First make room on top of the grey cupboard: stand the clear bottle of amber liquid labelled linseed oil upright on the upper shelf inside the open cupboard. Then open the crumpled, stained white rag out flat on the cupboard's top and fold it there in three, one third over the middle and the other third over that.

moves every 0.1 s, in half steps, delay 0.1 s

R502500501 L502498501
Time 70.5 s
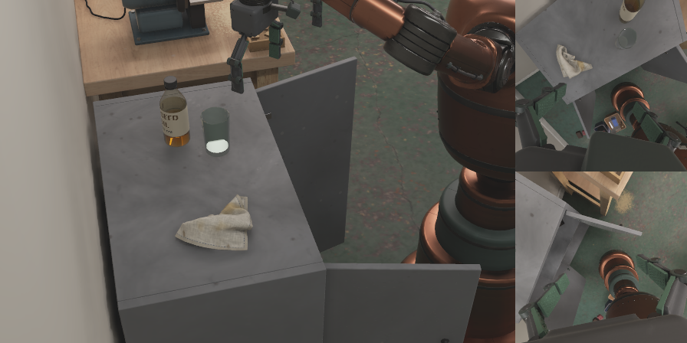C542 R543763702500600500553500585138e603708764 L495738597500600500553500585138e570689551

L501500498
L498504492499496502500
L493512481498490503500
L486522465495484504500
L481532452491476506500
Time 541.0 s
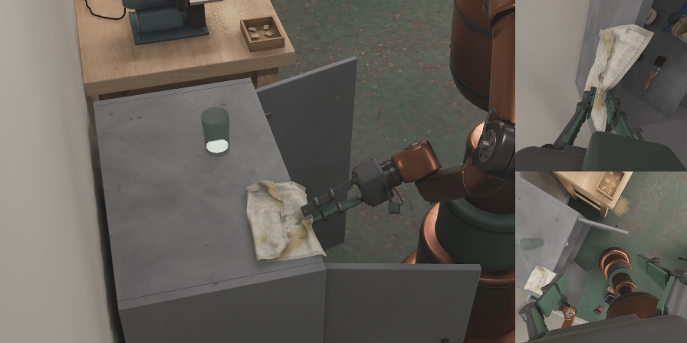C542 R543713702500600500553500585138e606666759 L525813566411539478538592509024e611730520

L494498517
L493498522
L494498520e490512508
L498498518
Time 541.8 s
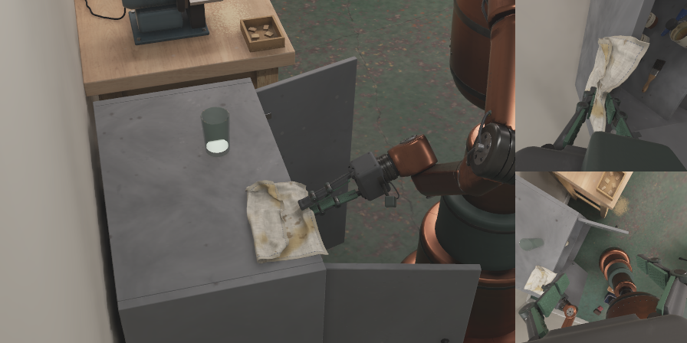C542 R543713702500600500553500585138e606666759 L524812571411539478538592509024e610733521

hold
L502500501
hold
L502500501501500498493
L499498497503500492500
L499498497505500482486
L499500497506500475500
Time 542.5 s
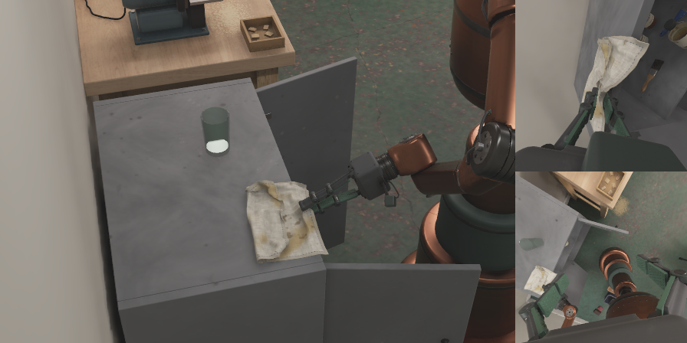C542 R543713702500600500553500585138e606666759 L524812570413543478542590511010e609730520

L501502503507500474490
L502504501506500475500
L502504501505500477500
L503504499504500479500
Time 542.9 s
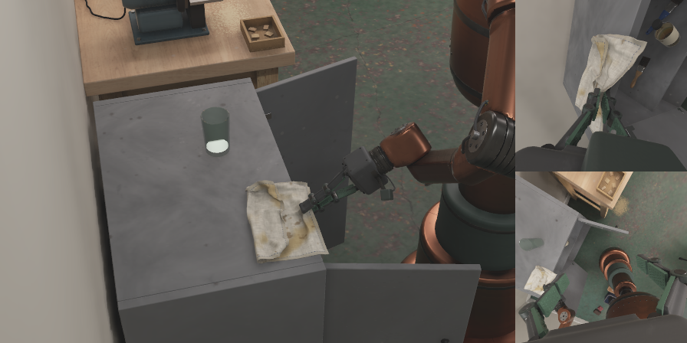C542 R543713702500600500553500585138e606666759 L524813570420557481555582514007e605723518

L503502502505500482500
hold
L502500501
hold
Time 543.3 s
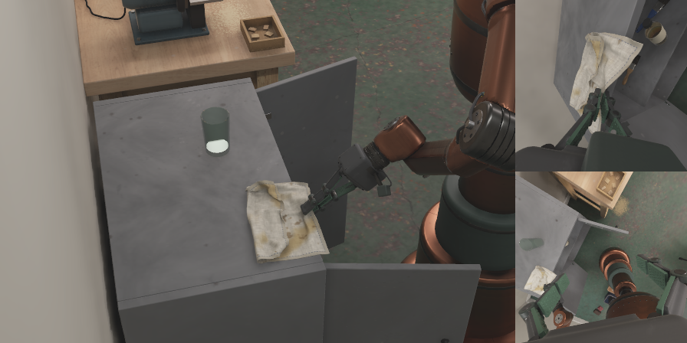C542 R543713702500600500553500585138e606666759 L524813571425564482562577516005e602719518

hold
hold
hold
hold
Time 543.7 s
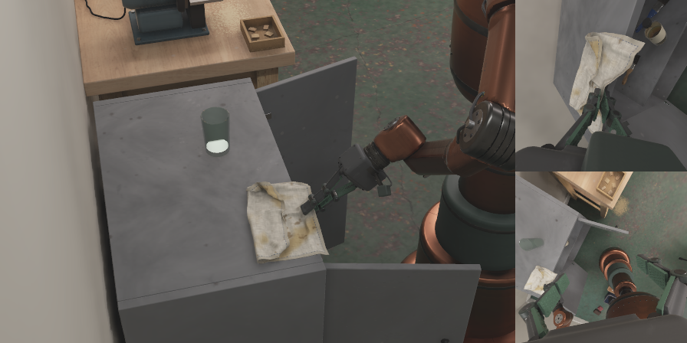C542 R543713702500600500553500585138e606666759 L524813571425564482562577516004e602719518

hold
hold
L498500499500500496500
L497498501501502491500
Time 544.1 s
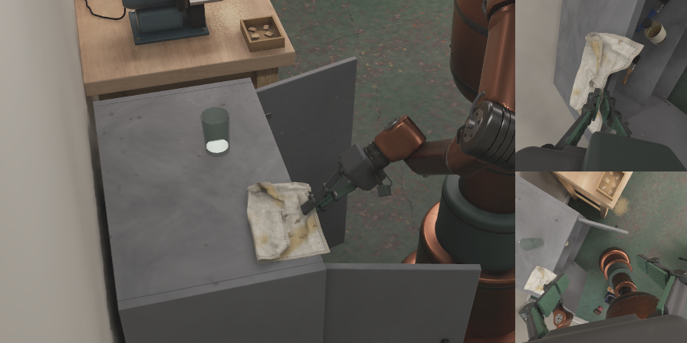C542 R543713702500600500553500585138e606666759 L524813570426565482563576516002e602719518

L494494498502502485500
L494492498505502477500
L491490499507500471500
L488488500506500468500
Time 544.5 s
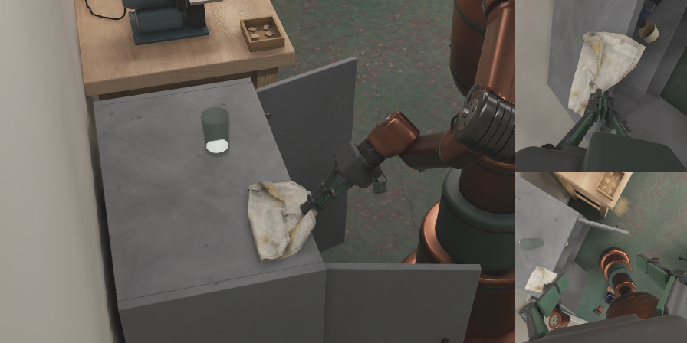C542 R543713702500600500553500585138e606666759 L523812570435575485573566517003e596709517

L487488501507502467500
L486488500507502467500
L487488499508502465500
L488486497508502465500
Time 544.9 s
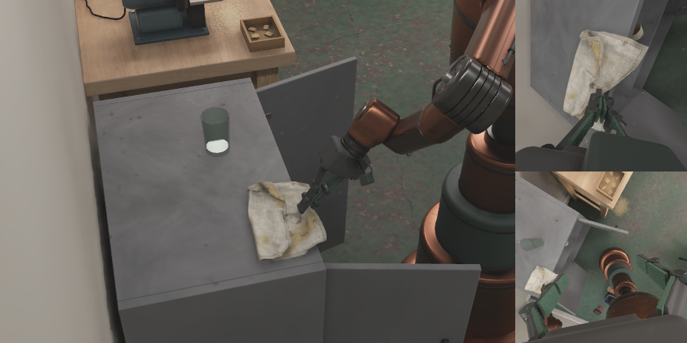C542 R543713702500600500553500585138e606666759 L521810570449585489583552519006e586694520

L488484497506502464500
L483484497505500465500
L479484499507500467500
L479486496507500467500
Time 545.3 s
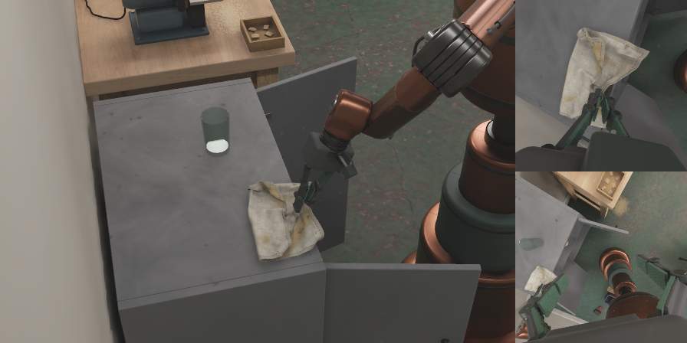C542 R543713702500600500553500585138e606666759 L518808569468595493592532520002e577680527

L479486496507502467500
L476488497505502465500
L470490495505502465500
L463492495506504464500
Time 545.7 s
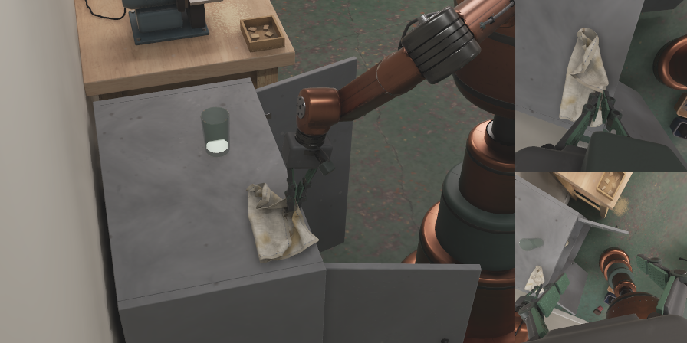C542 R543713702500600500553500585138e606666759 L513806568488599497597513520004e573680529

L451492495506506464500
L442494494506506464500
L439498492506506464500
L442504491505504465500
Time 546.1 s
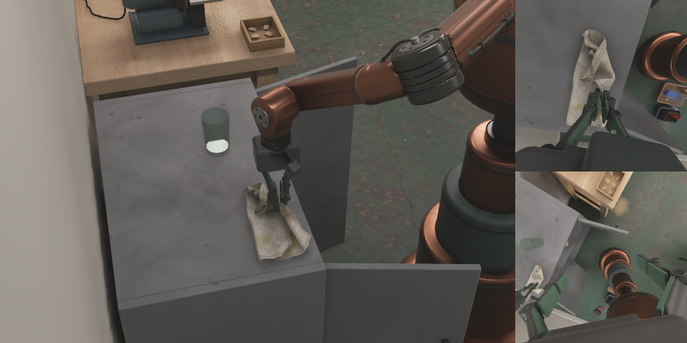C542 R543713702500600500553500585138e606666759 L504805567509600502598491517000e568695531

L445510494504504464500
L452514493504502464500
L458514495501502468500
L465518495501500472500
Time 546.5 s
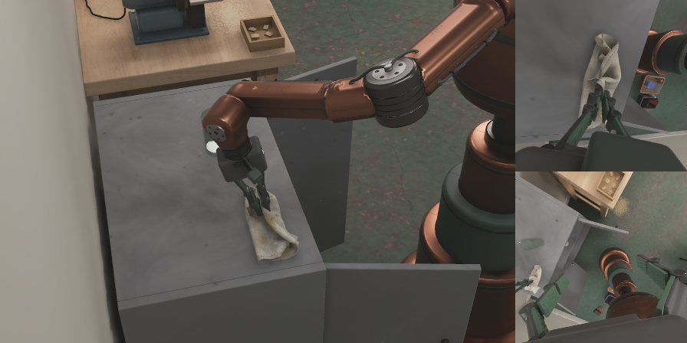C542 R543713702500600500553500585138e606666759 L494807565530595506594469514004e557713543

L474518496501500479500
L484516495500500486500
L492510495
L498502496497500498500
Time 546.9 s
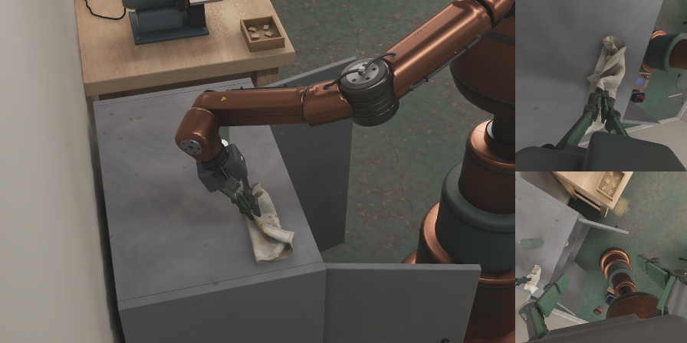C542 R543713702500600500553500585138e606666759 L490809565540591508590459513000e549720555

hold
hold
L501502498
hold
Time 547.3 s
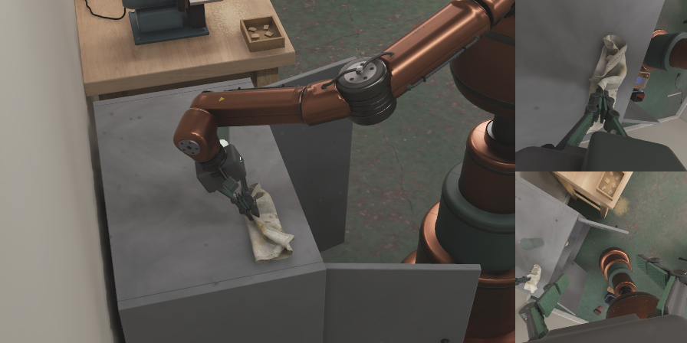C542 R543713702500600500553500585138e606666759 L490809565540591507590459514001e549720556

hold
hold
hold
hold
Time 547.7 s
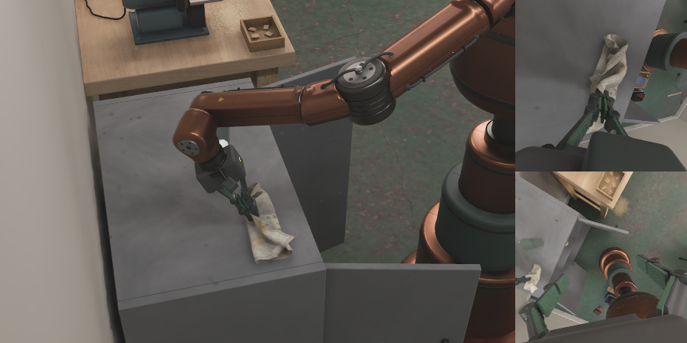C542 R543713702500600500553500585138e606666759 L490810565540591506590459514003e548721556

hold
L502494501500500500512
L500492500
L502488501
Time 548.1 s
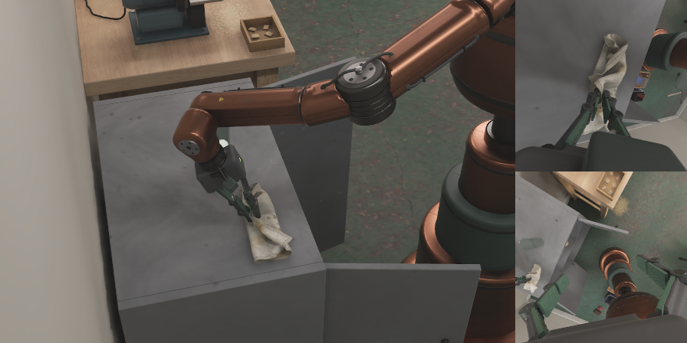C542 R543713702500600500553500585138e606666759 L490809565541591506590459514017e549720556

L502488501
L500488500
L496486500
L491482499
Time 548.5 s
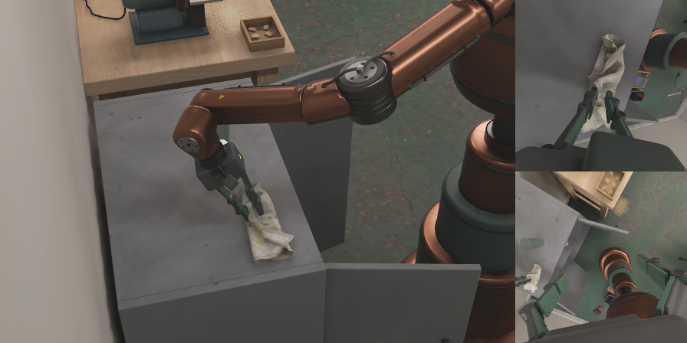C542 R543713702500600500553500585138e606666759 L490807565540591506590459514020e549719555

L490476501499502502500
L491470499498502506500
L493466500497500512500
L495460497496500521500
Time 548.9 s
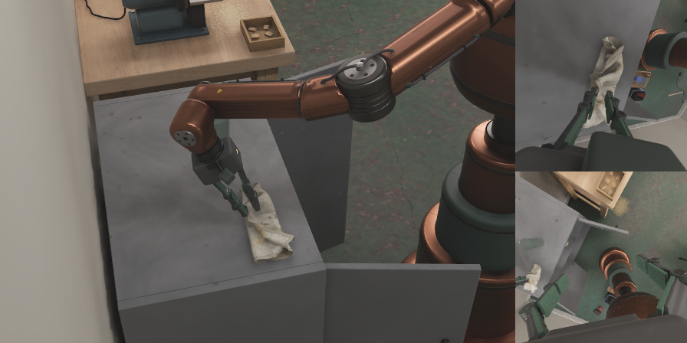C542 R543713702500600500553500585138e606666759 L488803565538593505592462514020e549716553

L498456499496500528500
L501452498496500536500
L504452500495500537500
L506454502496500536500
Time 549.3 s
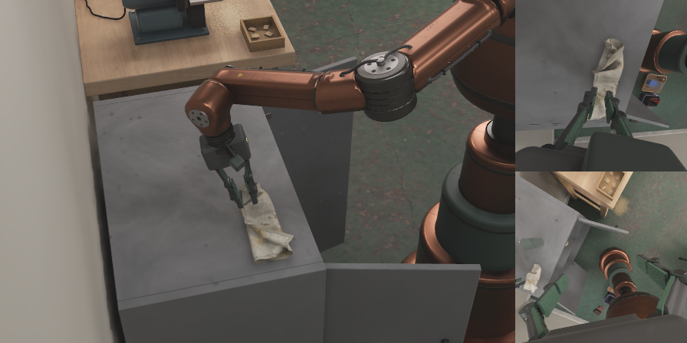C542 R543713702500600500553500585138e606666759 L488795564518598502597482515020e559705540

L508460503499500532500
L505474503501500522500
hold
hold
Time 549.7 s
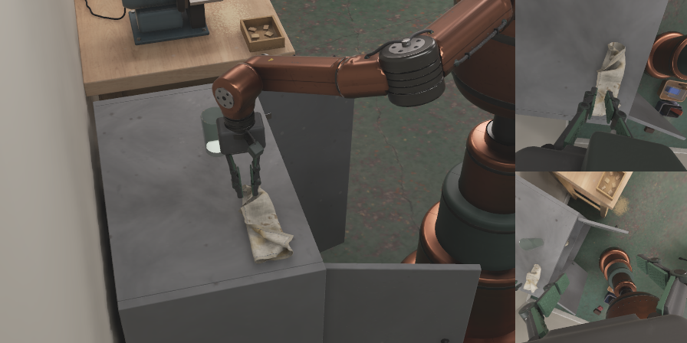C542 R543713702500600500553500585138e606666759 L488790565503600500599497514020e565693533

hold
hold
hold
hold
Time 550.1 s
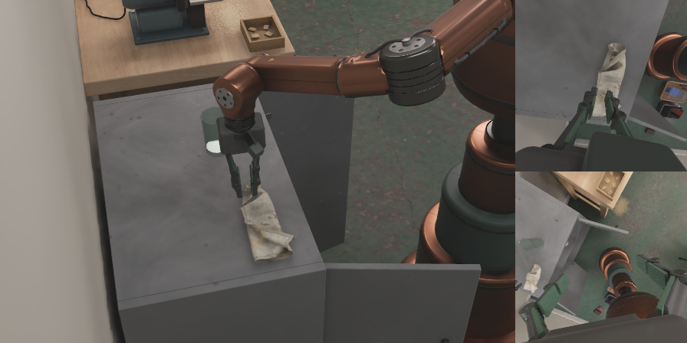C542 R543713702500600500553500585138e606666759 L488790564504600501599496515020e565693533

hold
L503500499
L503500499
hold
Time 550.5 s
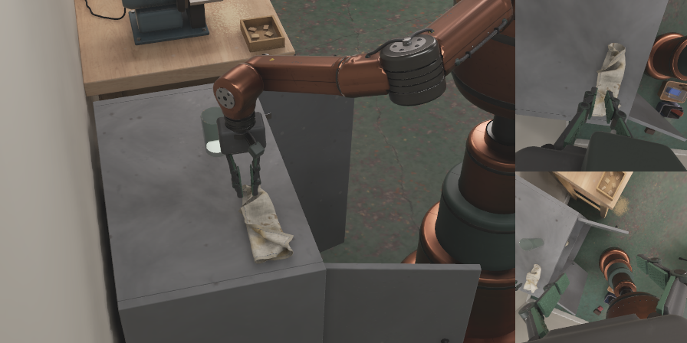C542 R543713702500600500553500585138e606666759 L488790564504600501599496515020e565693533

hold
L502498508499500502492
L499500516499498502500e495500504
L499504528
L495508537
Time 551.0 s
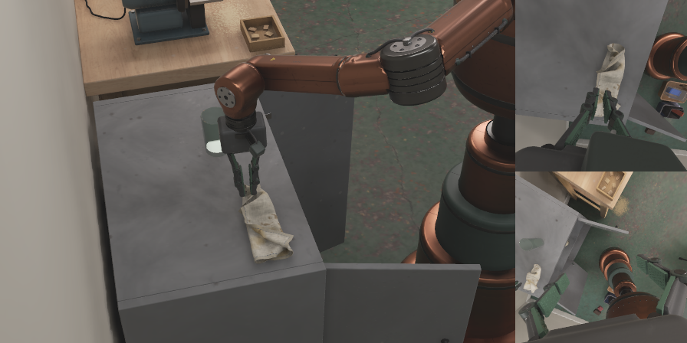C542 R543713702500600500553500585138e606666759 L488790566503600500599497515012e564693534

L496512547499496502500
L497518553
L498520556499496502500
L498522556501496503500
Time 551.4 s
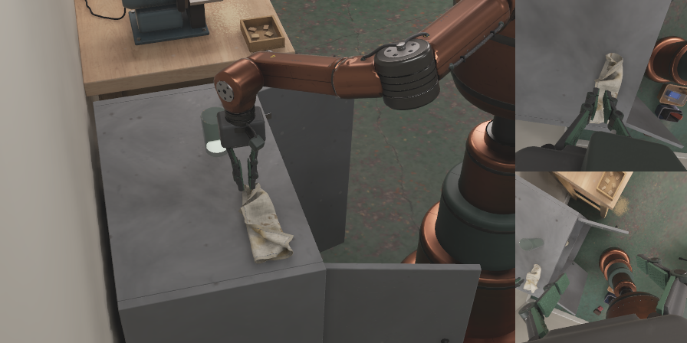C542 R543713702500600500553500585138e606666759 L488793574502600500599498517012e562699536

L496522554
L498528551
L497528546
L499528539
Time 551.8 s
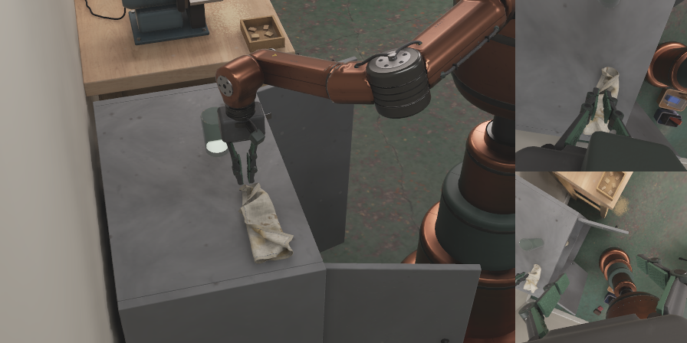C542 R543713702500600500553500585138e606666759 L487798584502600500598498519012e559706539

L500524531
L501518522
L502510511
hold
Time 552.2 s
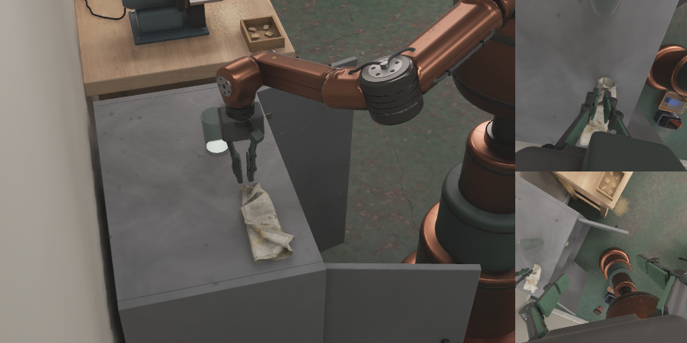C542 R543713702500600500553500585138e606666759 L486801588502600500598498519012e558710541

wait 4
L500500500
hold
hold
hold
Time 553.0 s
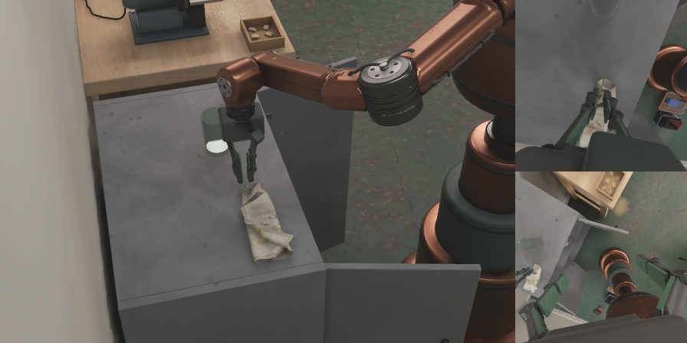C542 R543713702500600500553500585138e606666759 L486802589501600500598499519012e558710541

hold
L504500500499500497500
L508502498502500494500
L509506496501500491500
L510510495502500489500
L509514496502500489500
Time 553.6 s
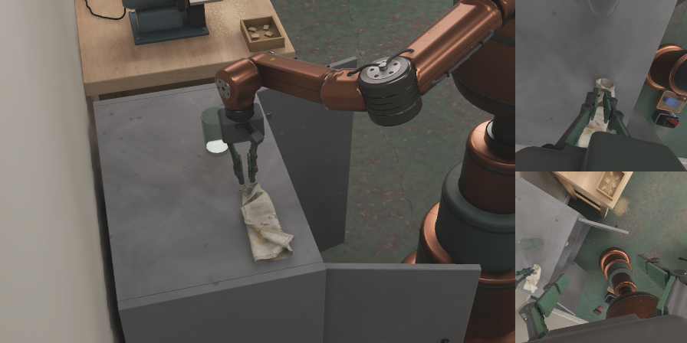C542 R543713702500600500553500585138e606666759 L488803588505600501598495519012e557711542

L509516496503500488500
L508518498501500487500
L507520500502500489500
L504524500501500491500
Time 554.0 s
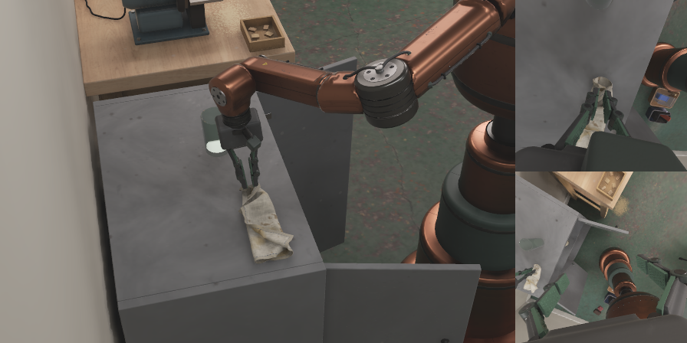C542 R543713702500600500553500585138e606666759 L489806587514599502597486518012e556714545

L502526501
L500526500
L500520500
L502514501
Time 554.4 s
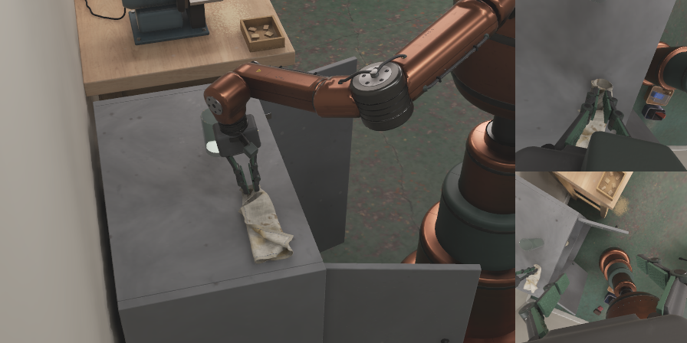C542 R543713702500600500553500585138e606666759 L489811588516599503597484518012e555717547

L502508501
hold
hold
hold
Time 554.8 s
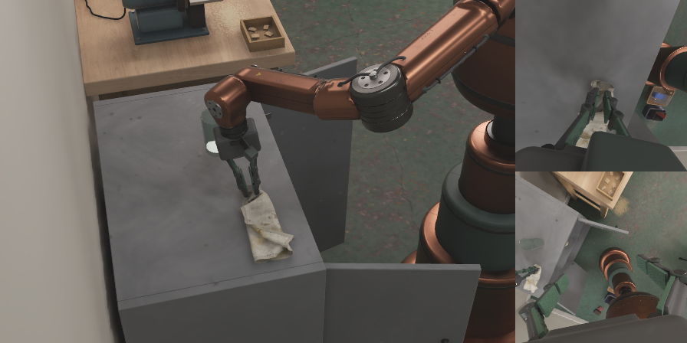C542 R543713702500600500553500585138e606666759 L489812588516599503597484518012e555718547

hold
L503500499
L503502499
L503504499
hold
L502504501
L502504501
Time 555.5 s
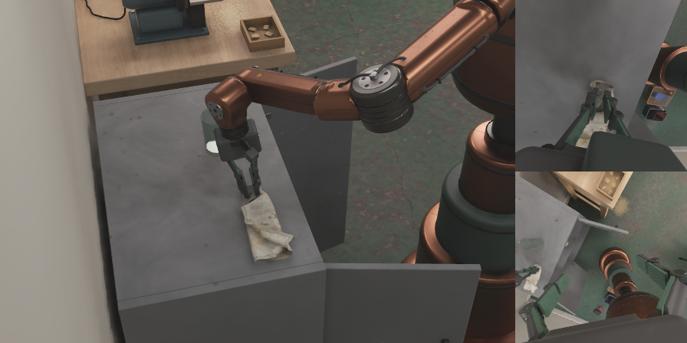C542 R543713702500600500553500585138e606666759 L489813587516599503597484518012e555718547

L502506501
L503506499
L506504502500498504500
L512504503498498511509
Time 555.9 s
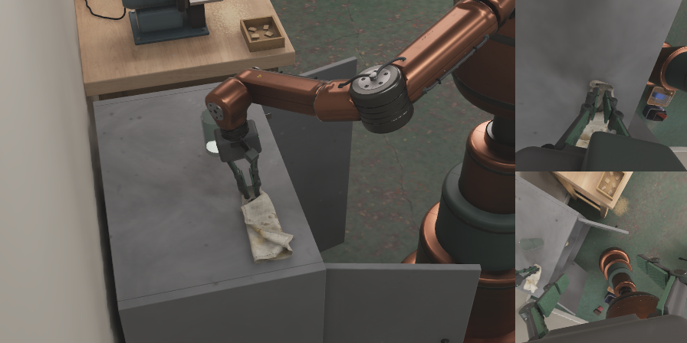C542 R543713702500600500553500585138e606666759 L489813587515599503597485518012e555718546

L515504502497500512500
L518504502498500511516
L517504503499500509500
L515506502500500507507
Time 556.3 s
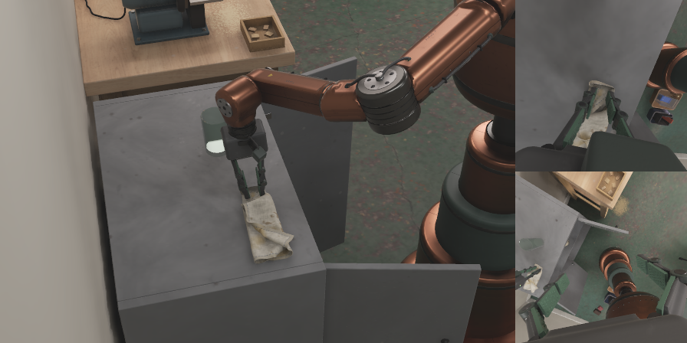C542 R543713702500600500553500585138e606666759 L492813588508600501598492519028e558716542

L515506502498500506500
L515506502500500504510
L515506502
L513506501499500502508
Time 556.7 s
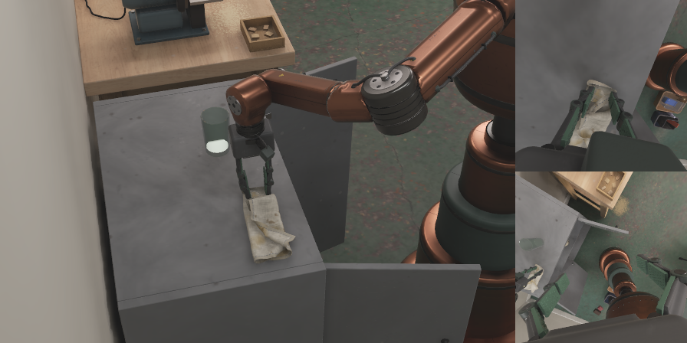C542 R543713702500600500553500585138e606666759 L494813588504600501598496519044e560715540

hold
hold
L504504500500500500500
hold
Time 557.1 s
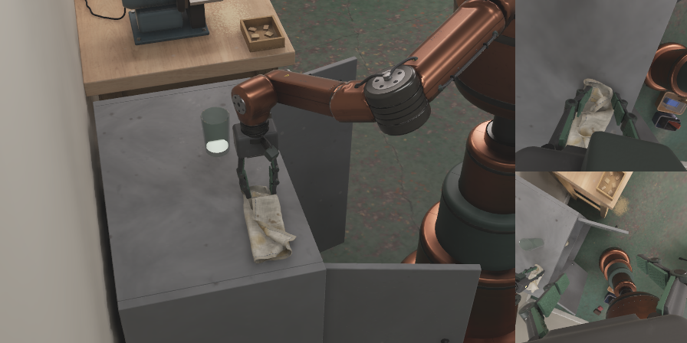C542 R543713702500600500553500585138e606666759 L495813589503600500598497519051e561714539

hold
hold
hold
hold
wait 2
